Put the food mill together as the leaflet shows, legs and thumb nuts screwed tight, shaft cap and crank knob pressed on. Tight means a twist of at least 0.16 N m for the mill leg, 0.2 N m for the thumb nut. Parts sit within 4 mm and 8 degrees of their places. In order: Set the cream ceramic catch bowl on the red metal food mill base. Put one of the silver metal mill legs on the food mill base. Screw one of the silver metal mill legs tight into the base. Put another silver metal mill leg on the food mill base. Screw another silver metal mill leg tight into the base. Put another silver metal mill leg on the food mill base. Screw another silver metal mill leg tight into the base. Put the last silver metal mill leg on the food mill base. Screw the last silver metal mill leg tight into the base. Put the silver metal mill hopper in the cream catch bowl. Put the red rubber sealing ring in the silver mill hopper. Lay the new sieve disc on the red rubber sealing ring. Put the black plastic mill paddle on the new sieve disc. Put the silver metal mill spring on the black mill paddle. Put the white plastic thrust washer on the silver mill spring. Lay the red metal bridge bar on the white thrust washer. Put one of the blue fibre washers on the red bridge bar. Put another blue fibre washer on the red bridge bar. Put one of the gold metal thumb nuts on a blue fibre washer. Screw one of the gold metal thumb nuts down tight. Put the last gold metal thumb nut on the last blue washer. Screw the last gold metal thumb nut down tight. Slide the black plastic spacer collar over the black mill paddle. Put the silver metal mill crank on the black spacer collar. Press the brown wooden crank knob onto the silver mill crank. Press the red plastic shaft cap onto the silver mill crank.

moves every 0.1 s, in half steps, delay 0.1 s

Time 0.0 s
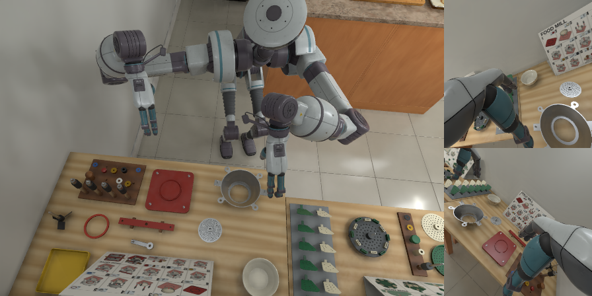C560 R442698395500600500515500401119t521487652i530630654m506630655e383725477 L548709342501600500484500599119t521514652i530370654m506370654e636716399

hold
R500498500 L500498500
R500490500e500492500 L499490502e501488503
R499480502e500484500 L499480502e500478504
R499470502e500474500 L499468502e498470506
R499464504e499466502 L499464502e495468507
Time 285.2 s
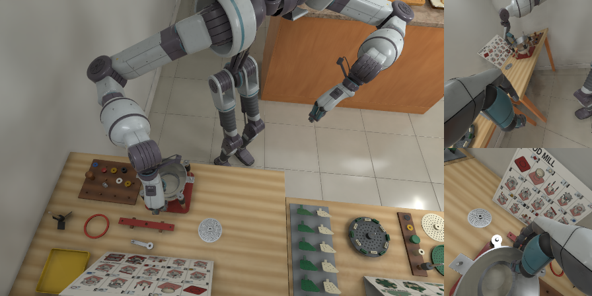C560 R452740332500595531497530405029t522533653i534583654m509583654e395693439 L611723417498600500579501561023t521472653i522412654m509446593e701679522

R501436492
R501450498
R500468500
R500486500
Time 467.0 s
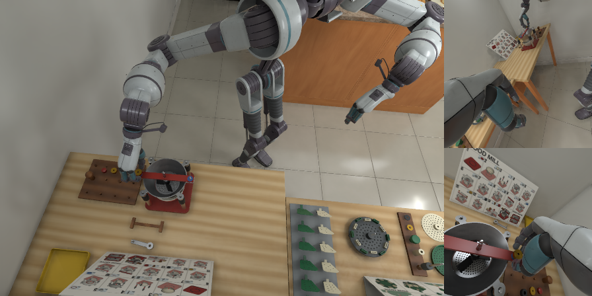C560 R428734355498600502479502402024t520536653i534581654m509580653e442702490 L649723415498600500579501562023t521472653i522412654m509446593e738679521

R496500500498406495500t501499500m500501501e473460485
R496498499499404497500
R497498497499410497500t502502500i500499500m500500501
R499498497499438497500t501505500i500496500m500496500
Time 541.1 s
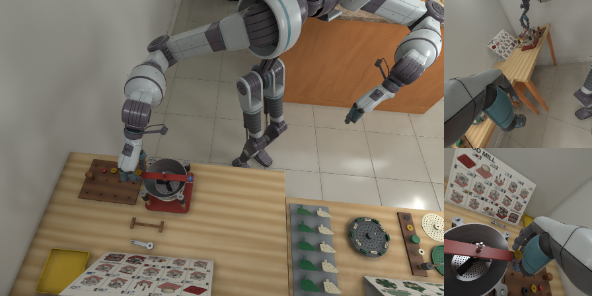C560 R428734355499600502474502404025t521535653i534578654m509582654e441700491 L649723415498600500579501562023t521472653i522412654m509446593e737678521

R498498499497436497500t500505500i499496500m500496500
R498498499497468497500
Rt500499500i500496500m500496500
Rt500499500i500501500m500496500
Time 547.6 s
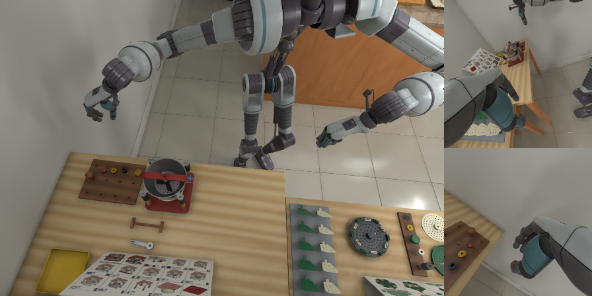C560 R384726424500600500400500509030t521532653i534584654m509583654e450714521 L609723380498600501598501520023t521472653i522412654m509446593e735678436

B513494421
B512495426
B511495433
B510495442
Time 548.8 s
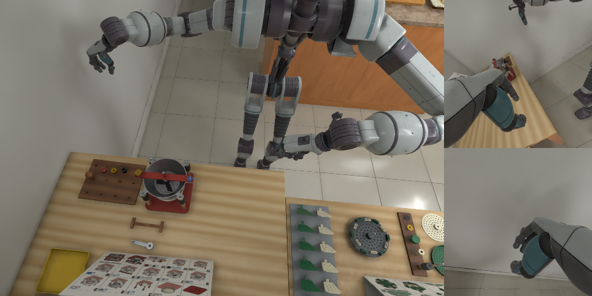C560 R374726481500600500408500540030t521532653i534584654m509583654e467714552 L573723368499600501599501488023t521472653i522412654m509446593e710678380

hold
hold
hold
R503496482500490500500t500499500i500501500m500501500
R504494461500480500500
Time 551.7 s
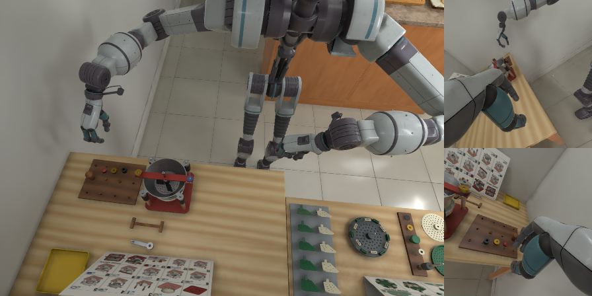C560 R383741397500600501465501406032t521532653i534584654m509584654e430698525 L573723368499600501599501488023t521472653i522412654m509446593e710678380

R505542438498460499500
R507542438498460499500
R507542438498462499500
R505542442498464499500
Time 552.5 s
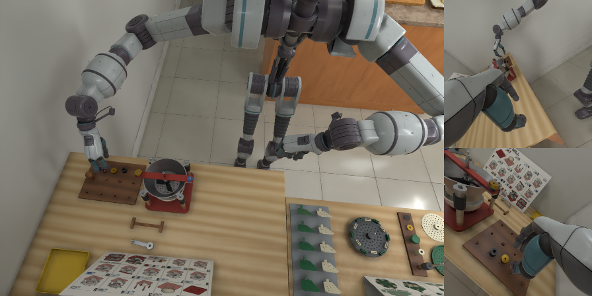C560 R385756375500600500513500401032t521532653i534584654m509584654e418693504 L573723367499600501599501488023t521472653i522412654m509446593e710678380

R500506494500494500500
hold
hold
hold
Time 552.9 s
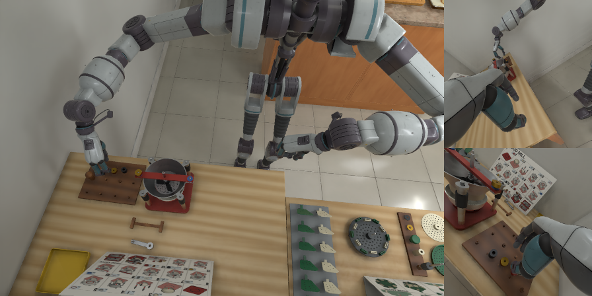C560 R385757374500600500517500401032t521532653i534584654m509584654e418692503 L573723368499600501599501488023t521472653i522412654m509446593e710678380

hold
R506518502499502502500
R510536506
R514552508
R509548504
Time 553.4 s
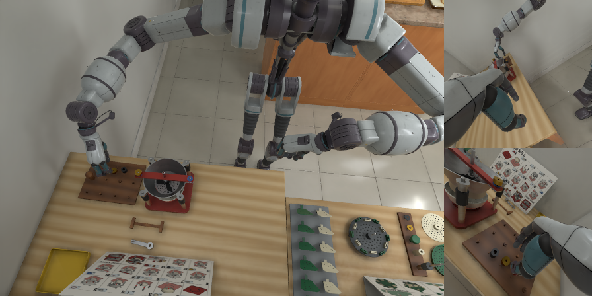C560 R387761374500600500516500401032t521532653i534584654m509584654e419695504 L573723368499600501599501488023t521472653i522412654m509446593e710678380

R506548502
R501544503
R499534502
R500520500
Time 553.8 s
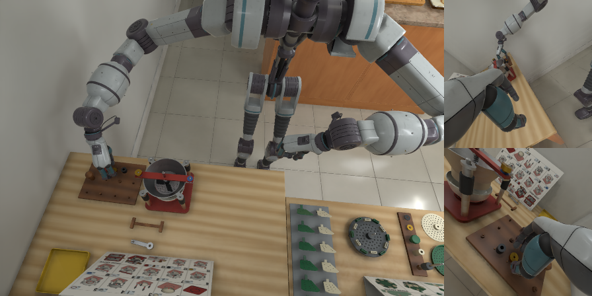C560 R388771375500600500516500401032t521532653i534584654m509584654e421698503 L573723368499600501599501488023t521472653i522412654m509446593e710678380

R500508500
hold
hold
hold
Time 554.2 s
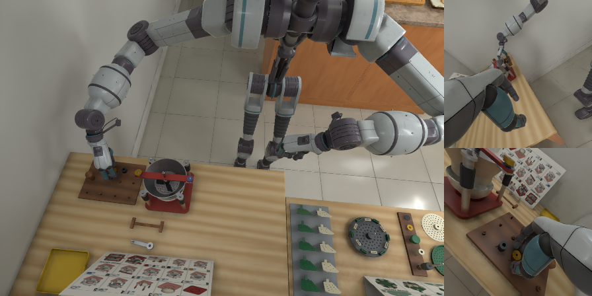C560 R388772375499600500516500401032t521532653i534584654m509584654e421699503 L573723368499600501599501488023t521472653i522412654m509446593e710678380

hold
hold
R500502500
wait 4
R500502500
R503506499
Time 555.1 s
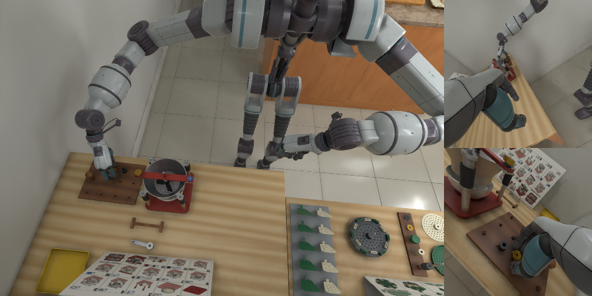C560 R388773375499600500516500401032t521532653i534584654m509584654e421699503 L573723368499600501599501488023t521472653i522412654m509446593e710678380

R503508499501500498500
R500510500
Rt501500501
R500506500
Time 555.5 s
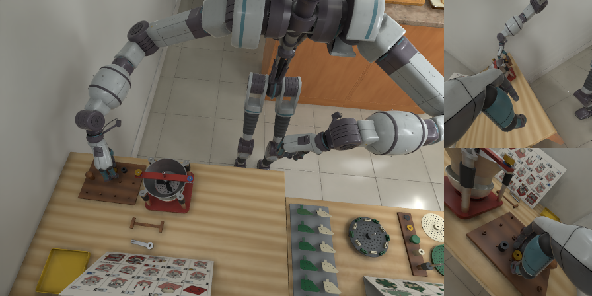C560 R388773375500600500516500401032t521531653i534584654m509584654e421699502 L573723368499600501599501488023t521472653i522412654m509446593e710678380

Rt501502500
Rt501500500
Rt501500500
hold
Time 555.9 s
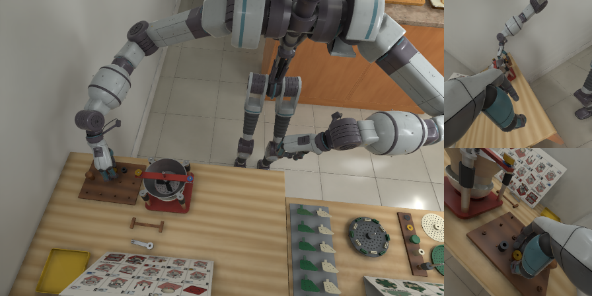C560 R388773374500600501516501401032t521531653i534585654m509584654e421699502 L573723368499600501599501488023t521472653i522412654m509446593e710678380

hold
Rt501503500i500498500m500498500
R500504500t501505500i500496500m500496500
R500502500
R500502500t501505500i500496500m500496500
Rt500505500i500496500m500496500
Ri500496500m500496500
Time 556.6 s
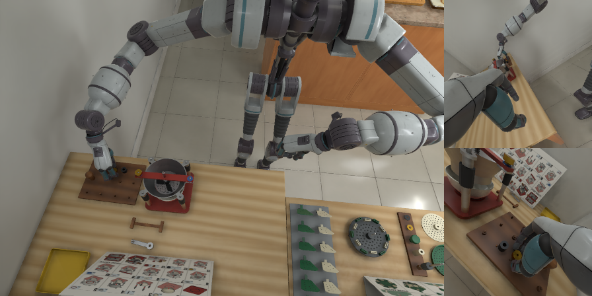C560 R388773374500600501516501401024t521535653i534580654m509580654e421699502 L573723368499600501599501488023t521472653i522412654m509446593e710678380

R500500500t500505500i500496501m500496501
Rt500501499i500496500m500496500
R500502500i499501500m500495500
Rt500505499i499497499m500499499
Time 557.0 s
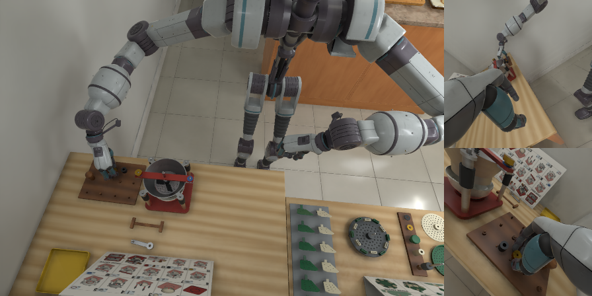C560 R388773374500600500516500401019t521536653i534576655m509575655e421699502 L573723368499600501599501488023t521472653i522412654m509446593e710678380

Rt501512498i499495499m500498499
Rt501514497i499493498m500498498
Rm500496498
hold
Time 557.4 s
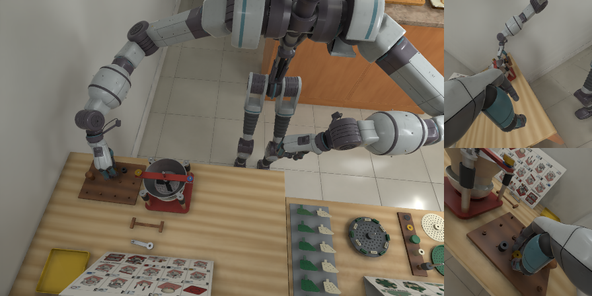C560 R388773375500600500516500401016t521539653i534576655m509575654e421699503 L573723368499600501599501488023t521472653i522412654m509446593e710678380

hold
Rt501512497i499493498m499495498
hold
hold
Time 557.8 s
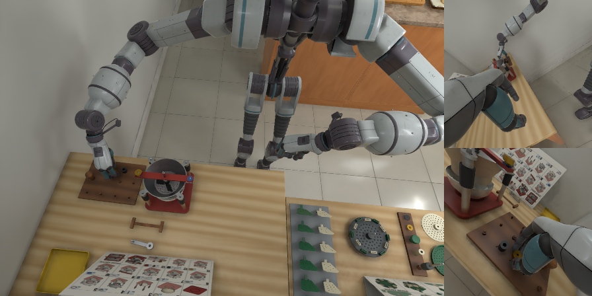C560 R388773375500600500516500401016t521539653i534576655m509575654e421699502 L573723368499600501599501488023t521472653i522412654m509446593e710678380

R500488500t501513497
R501472498
R501446496
R507428494500496500500t501513496i499493498m500494498
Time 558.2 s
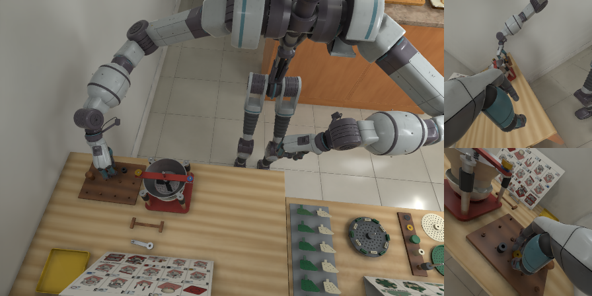C560 R388768374500600500516500401015t521539653i534576655m508575654e420697503 L573723367499600501599501488023t521472653i522412654m509446593e710678380

R518408486500484500500
R530400477500470500500t501514496i498492498e475456482
R540396468500462500500
R546398464500460500500
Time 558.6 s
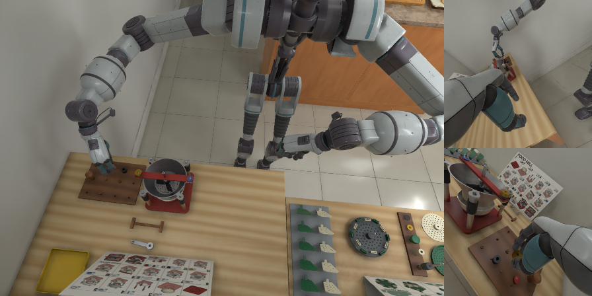C560 R393749371499600499532500405015t521540653i534576655m509575654e416690501 L573723368499600501599501488023t521472653i522412654m509446593e710678380

R554402465501462498500
R559404465501462498500
R565408465503460499500e470438450
R569412465503460499500e469428447
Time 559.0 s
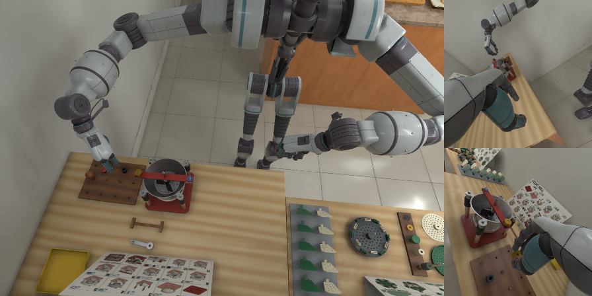C560 R404730364499600499556500417015t521540653i534576655m509575654e411681492 L573723368499600501599501488023t521472653i522412654m509446593e710678380

R574418464501462498500e472424451
R578424464501462498500
R585426464501462498500
R588430466501462498500
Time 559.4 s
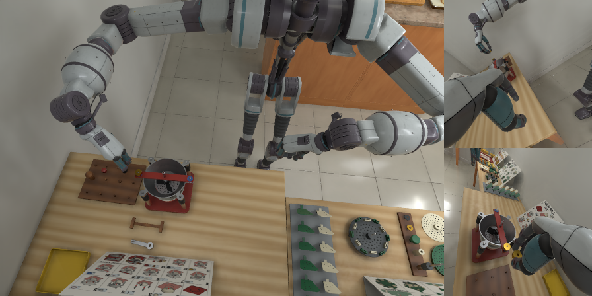C560 R420714356499600500576500435015t521540653i534576655m509575654e405664481 L573723368499600501599501488023t521472653i522412654m509446593e710678380

R587442469501464498500
R584450471501466498500e497334435
R590460473501466498500e505350427
R601468471501464498500e515376418
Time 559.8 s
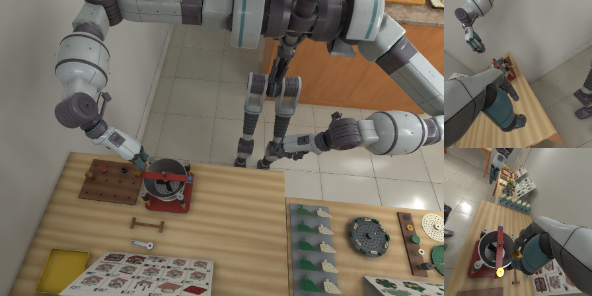C560 R437703351499600500589501455015t521540653i534576655m509575654e404633468 L573724368499600501599501488023t521472653i522412654m509446593e710679380

R610476472499462497500
R615490476499462497500
R613518486501462498500
R610536493499460497500
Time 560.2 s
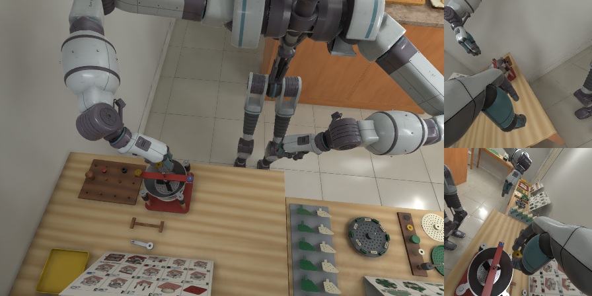C560 R459701346499600500598501480015t521540653i534576655m509575654e409616451 L573724368499600501599501488023t521472653i522412654m509446593e710678380

R595558505499462497500
R578578515499462497500
R554582521501466498500
R535576520501472498500
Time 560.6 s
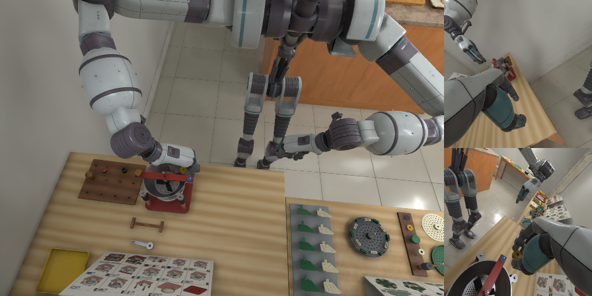C560 R475714348499600500600501506015t521540653i534576655m509575654e413614436 L573723367499600501599501488023t521472653i522412654m509446593e710678380

R519556516499480497500e509510467
R510536513499486497500
R505518508t500513496
R503506503
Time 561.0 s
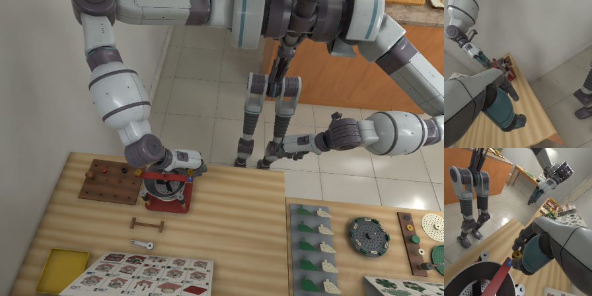C560 R478723351500600499599500516015t521540653i534576655m509575654e414616431 L573723367499600501599501488023t521472653i522412654m509446593e710678380

hold
hold
R498504499
R493514495501500498500
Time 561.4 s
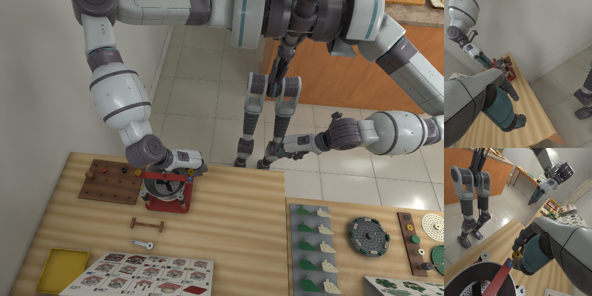C560 R478723351500600499599500516015t521539653i534576655m509575654e414616431 L573723368499600501599501488023t521472653i522412654m509446593e710678380

R490526492
R492528493503500499500
R496522494
hold
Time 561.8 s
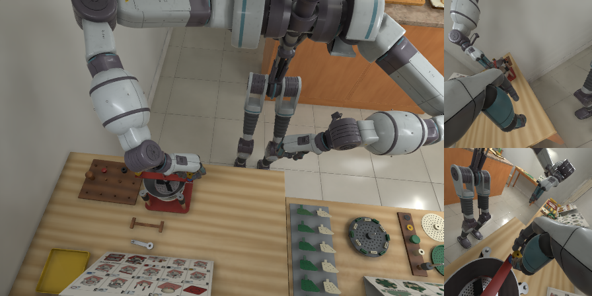C560 R476728349501600501599499516015t521539653i534576655m509575654e415618428 L573723367499600501599501488023t521472653i522412654m509446593e710678380

R500504500
hold
hold
hold
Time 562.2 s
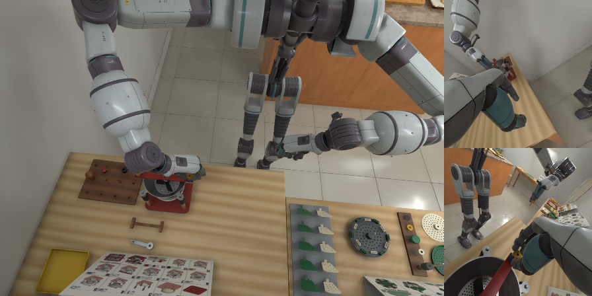C560 R476729349501600501599499516015t521539653i534576655m509575654e415619428 L573723368499600501599501488023t521472653i522412654m509446593e710678380

R500502500
R500504500498500499500
R500508500
R500510500
R500510500
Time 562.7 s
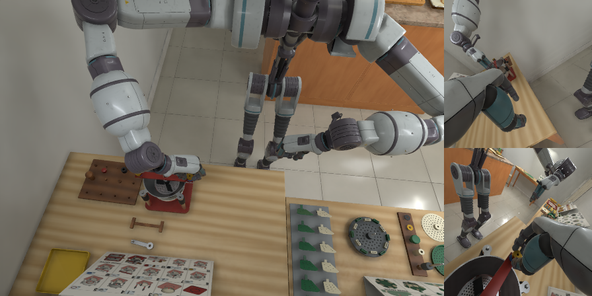C560 R476730349501600500599499516015t521539653i534576655m509575654e415619428 L573723368499600501599501488023t521472653i522412654m509446593e710678380

R500510500
R500510500
R500510500
R500500500
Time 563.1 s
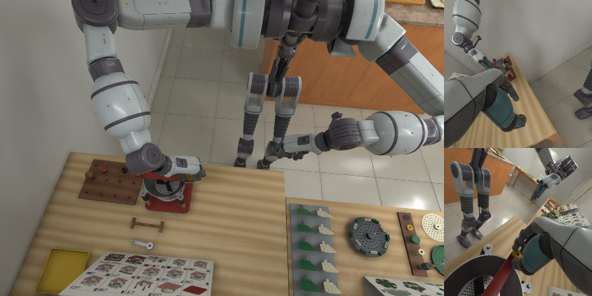C560 R476732349501600500599499516015t521539653i534576655m509575654e415620428 L573723368499600501599501488023t521472653i522412654m509446593e710678380

hold
hold
hold
hold
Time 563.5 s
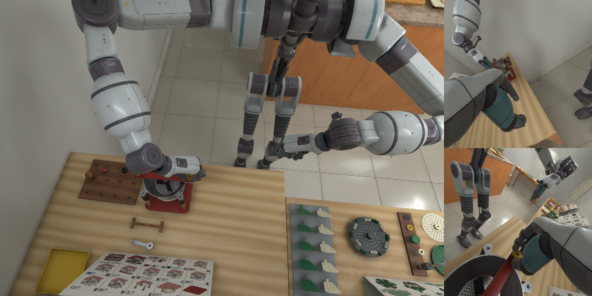C560 R476732349501600500599499516015t521539653i534576655m509575654e415620428 L573723368499600501599501488023t521472653i522412654m509446593e710678380

hold
R498500499500538500500
R498500499501576503500t500512497
R497500501501596503500t500511497i499493498m500495498e477482581
R497500501499594502500t500509498i499493498m500495498
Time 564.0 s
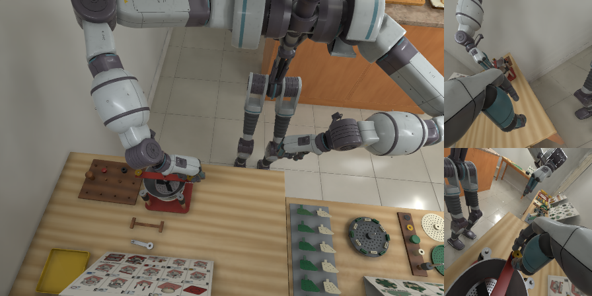C560 R476732349500600501599500484015t521539653i534576655m509575654e412619438 L573723367499600501599502488023t521472653i522412654m509446593e710678380

R498500499499582502500m500496498
R498502499499570502500t501508498i499494498m500495498
R498502499499564502500
R498502499497560501500
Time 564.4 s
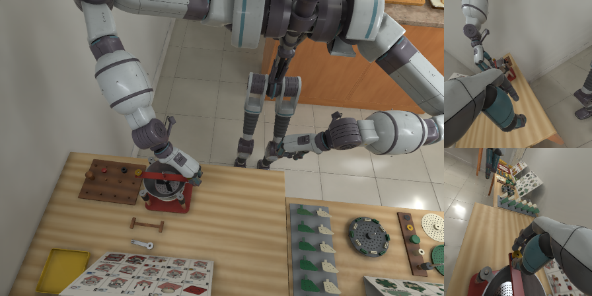C560 R477732350500600501576500435016t520539653i534575655m509575654e416604440 L573723368499600501599501488023t521472653i522412654m509446593e710678380

R497502501499556502500m500496499
R497502501500552500500
R496502499499548502500t500509498
R496502500499532502500
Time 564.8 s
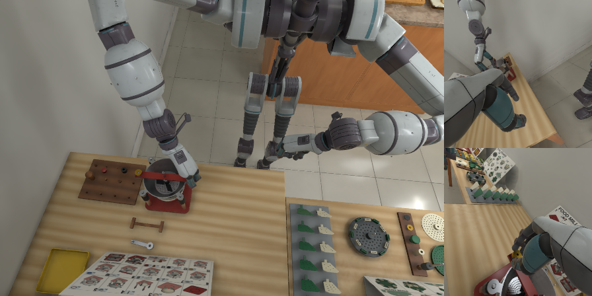C560 R477731350502600500546499411016t521539653i535576655m509575654e434581424 L573723368499600501599501488023t521472653i522412654m509446593e710678380

R496502500501514503500
hold
hold
Rt500507498
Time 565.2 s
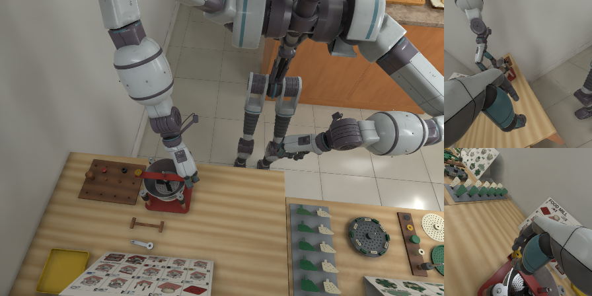C560 R477731350501600500536499407016t521539653i535576655m509575654e439578419 L573723368499600501599501488023t521472653i522412654m509446593e710678380

R498504499499500502500t500504499i499497499m500498499
R501504498499502502500t499500500i500499500m500499500
R501504498500496500500t500499500i500501500m500501500
R500504500503478499500
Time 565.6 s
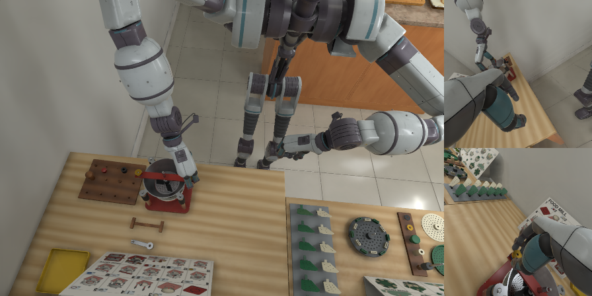C560 R477731350500600499536499407017t521538654i535576655m509575655e440577418 L573723368499600501599501488023t521472653i522412654m509446593e710678380

R500504500501462498500t500500499i500501500m500502500
R497502501500456500500t500499500i500502500
R498500499500456500500t500496500i500505500m500505500
R500498500500452500500t500495500i499505500m500507500e408624587
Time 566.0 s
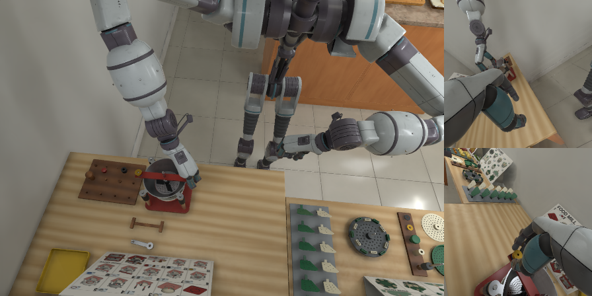C560 R477732350500600500557500418021t521536653i535578655m509578655e423592433 L573723368499600501599501488023t521472653i522412654m509446593e710678380

R501500498501442498500t500498500e417638575
R501500498499432497500m500502500e439634547
R499494497499424497500
R498502499501418498500m500499500e488576476
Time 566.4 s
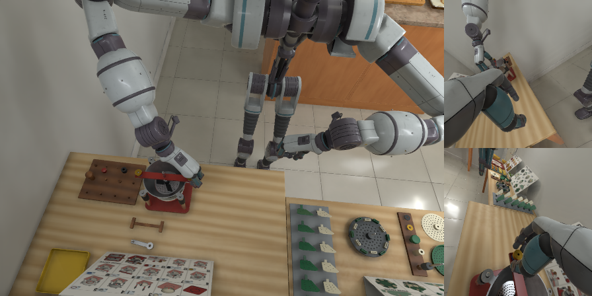C560 R477732349499600499585500448029t521533653i534582655m509583655e411617443 L573723368499600501599501488023t521472653i522412654m509446593e710679380

R499498497501412498500
R504498495501402498500e525510413
R507504498503394499500
R506502496501386498500e553486379
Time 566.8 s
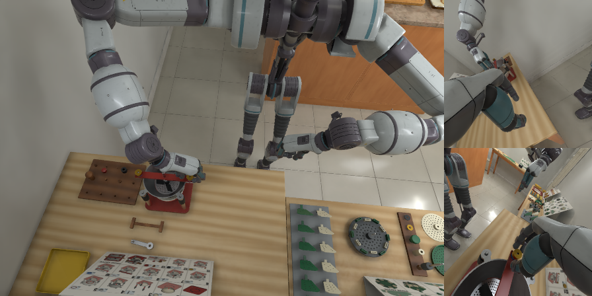C560 R476732350500600499600500509028t521533653i534582655m509583655e414622429 L573723368499600501599501488023t521472653i522412654m509446593e710678380

R505502498503384499500
R504502500502384501500
R506504500501384503500
R504502500499384502500
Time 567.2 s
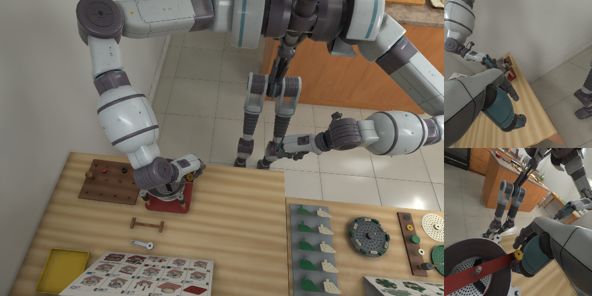C560 R476732350501600499564500577028t521533653i534582655m509583655e425619409 L573724367499600501599501488023t521472653i522412654m509446593e710678380

R504500500501384503500
R506502502501384503500e558470434
R506502500501384503500
R504500500501412503500
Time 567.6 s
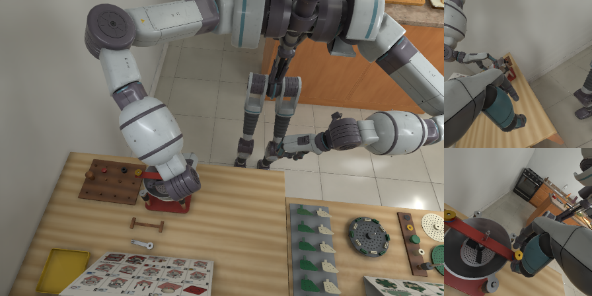C560 R476732349502600499490501599028t521533653i534582655m509583655e435615397 L573723368499600501599501488023t521472653i522412654m509446593e710678380

R504498500501454503500
hold
hold
hold
